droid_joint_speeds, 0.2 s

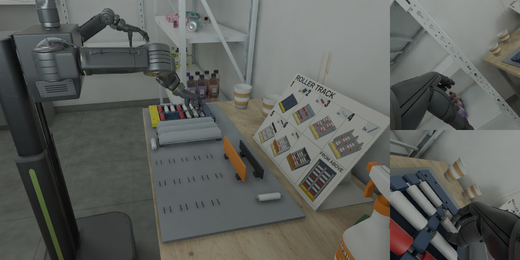R joints 91 7 -118 88 45 -79 98, 569 -13 43, 12 -26 -96, 99 -8 14, 13, tips 14 28 104, 20 54 105, 6 54 105, -9 36 47, -18 35 43. L joints 133 116 -103 131 78 -68 16, 390 441 280, 31 0 -95, -95 0 -31, 81, tips 13 10 103, 18 -89 104, 3 -90 105, -11 -90 102, -24 -88 86. Torso joints 787. Base. Camera 252 -1100 541, 25 85 -46, 96 -28 0

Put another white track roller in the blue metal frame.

[0.00, 0.00, 0.00, 0.00, 0.00, 0.00, 0.00, 0.85, -0.003, -0.045, 0.015, 0.009, 0.027, 0.005, 0.001, 0.021, 0.007, 0.000, 0.000, 0.000, 0.000, 0.000, 0.000, 0.00, 0.00, 0.00, 0.00, 0.00, 0.00, 0.00, 0.00, 0.000, 0.000, 0.000, 0.000, 0.000, 0.000, 0.000, 0.000, 0.000, 0.000, 0.000, 0.000, 0.000, 0.000, 0.000, 0.000, 0.000, 0.000, 0.00]
